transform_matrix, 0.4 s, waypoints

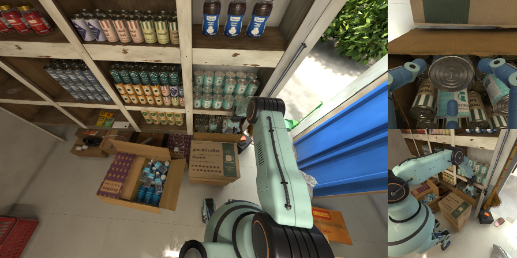R 599 -49 194, 11 0 -99, 50 86 5, 81, tips 0 -49 146, 42 24 147, -42 24 146. Base. Camera 40 213 1079, 52 2 -85, 4 -100 0
matrix: -0.858 0.502 0.108 0.599 0.504 0.863 -0.005 -0.049 -0.095 0.050 -0.994 0.194; gripper: 0.081; thumb: 0.000 -0.049 0.146; index: 0.042 0.024 0.147; middle: -0.042 0.024 0.146
base: 0.000 0.000 0.000

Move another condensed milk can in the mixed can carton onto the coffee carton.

matrix: -0.862 0.504 0.056 0.601 0.505 0.863 0.000 -0.049 -0.048 0.028 -0.998 0.181; gripper: 0.080; thumb: 0.000 -0.048 0.146; middle: -0.041 0.023 0.146
